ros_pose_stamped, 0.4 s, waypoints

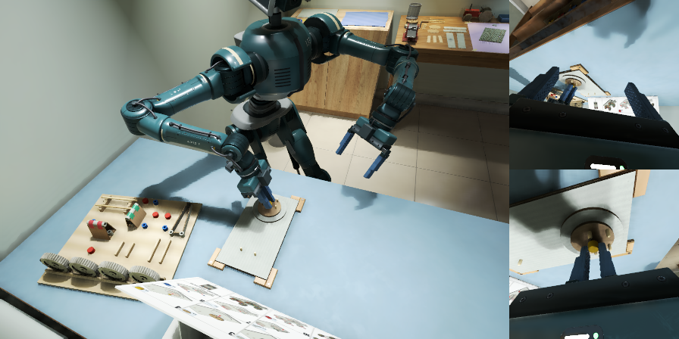R 382 -349 48, 36 20 -91, -48 88 0, 16. L 485 -107 127, -10 -56 -82, 98 -18 0, 110. Base. Camera 825 -676 712, -61 40 -69, 61 79 -9
right_pose: {position: {x: 0.3821, y: -0.3488, z: 0.0478}, orientation: {x: -0.241, y: 0.948, z: 0.054, w: 0.203}}
right_gripper: {position: 0.0161}
left_pose: {position: {x: 0.4849, y: -0.1072, z: 0.1270}, orientation: {x: 0.735, y: 0.610, z: -0.228, w: 0.190}}
left_gripper: {position: 0.1100}
base: {forward: 0.0000, left: 0.0000, turn_left: 0.000}

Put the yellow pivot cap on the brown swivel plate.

right_pose: {position: {x: 0.3822, y: -0.3488, z: 0.0430}, orientation: {x: -0.241, y: 0.948, z: 0.054, w: 0.202}}
right_gripper: {position: 0.0003}
